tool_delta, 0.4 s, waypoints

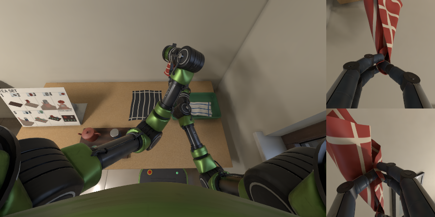R 51 582 535, -48 2 88, -88 0 -48, 0, tips 0 -9 144, 12 1 146, -12 0 145. L 59 424 551, 16 57 81, -97 -4 23, 0, tips 0 3 144, 12 -3 146, -12 -2 147. Base. Camera 1655, 0 88 48, 100 0 0

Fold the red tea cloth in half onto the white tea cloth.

R510498498501501501500t500528482i500478486m500480488 L507501509506497461500t500472481i500522486m500525484 B500500500
